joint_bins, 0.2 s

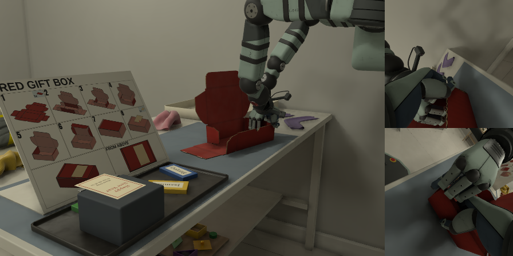R joints 100 18 25 90 1 -15 -99, 457 -117 798, -1 -17 -98, 4 98 -17, 5, tips 14 32 103, 18 51 105, 3 49 104, -11 46 102. L joints 97 -10 12 90 -41 8 -83, 406 -99 825, 10 -30 -95, 2 96 -29, 0, tips 29 -55 86, 17 -35 53, 4 -33 55, -9 -32 49. Torso joints 784. Base. Camera -48 1101 1123, 54 -81 -23, -83 -56 1

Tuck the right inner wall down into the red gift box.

129 128 128 130 128 129 128 19 128 123 130 128 133 129 128 130 128 128 130 129 133 128 129 134 128 129 128 0 128 128 128 128 128 128 128 128 128 128 128 128 128 128 128 128
